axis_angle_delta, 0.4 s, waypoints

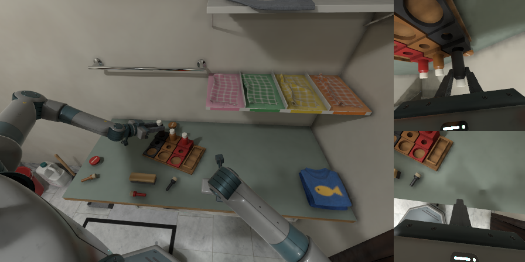R 487 -190 147, 34 16 -93, 42 -91 0, 0. L 694 282 121, 86 -23 -46, 26 97 0, 37. Base. Camera 155 -303 834, 60 37 -71, 51 -86 -3

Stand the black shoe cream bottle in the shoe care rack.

right position: 0.0 0.0 0.0
left position: 0.1 0.2 0.0; rotation: 0.07 0.08 0.99 0.1; gripper: 0.0
base: 0.0 0.0 0.0
